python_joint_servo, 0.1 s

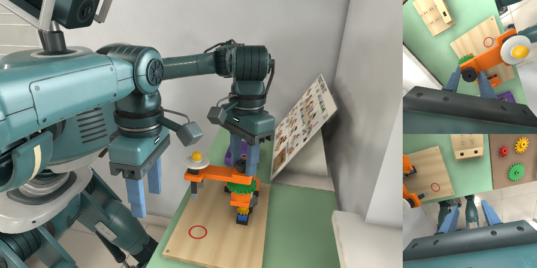R joints 125 54 -101 133 -63 89 -103, 299 -181 960, 0 -1 -100, 0 -100 1, 52. L joints 98 13 -82 90 97 -99 -56, 434 -7 940, 0 0 -100, -72 69 0, 39. Torso joints 278. Base. Camera 483 -530 1253, -23 88 -42, 97 25 0
right.servo_j([2.182, 0.942, -1.769, 2.326, -1.105, 1.559, -1.795])
right.gripper.move(0.052)
left.servo_j([1.704, 0.225, -1.436, 1.571, 1.700, -1.733, -0.971])
left.gripper.move(0.039)
torso.move(0.278)
base.move(0.000, 0.000, 0.000)

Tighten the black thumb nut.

right.servo_j([2.183, 0.942, -1.769, 2.326, -1.104, 1.560, -1.795])
left.servo_j([1.732, 0.227, -1.470, 1.570, 1.727, -1.707, -0.496])
